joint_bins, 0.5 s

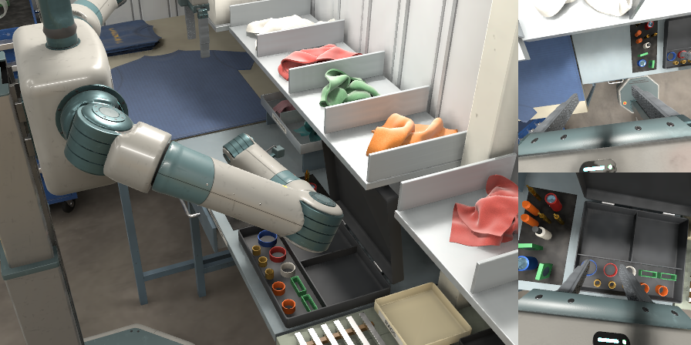R joints 64 27 -99 125 40 -91 100, 486 -73 104, 34 0 -94, 0 -100 1, 70. L joints 72 70 -47 125 101 -115 55, 439 408 417, 0 0 -100, 0 -100 0, 128. Torso joints 784. Base. Camera 7 -1286 1191, 28 77 -58, 94 -35 -2

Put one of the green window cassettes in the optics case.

127 80 133 93 136 118 135 140 128 128 128 128 128 128 128 255 128 128 128 128
